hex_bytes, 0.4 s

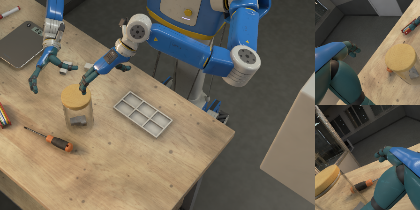R -276 1268 981, 61 29 -74, -77 0 -63, 96, tips 15 -36 107, 21 130 107, 4 130 108. L -96 1120 874, -2 100 0, 82 2 57, 96, tips 16 37 107, 22 -130 107, 4 -130 108. Camera 2305, 5 82 58, 100 -6 0

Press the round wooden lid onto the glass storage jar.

8FE7F968C800800800000800800800800800800800800800518AC779E7F27ED7FF000800800800800800800800800800
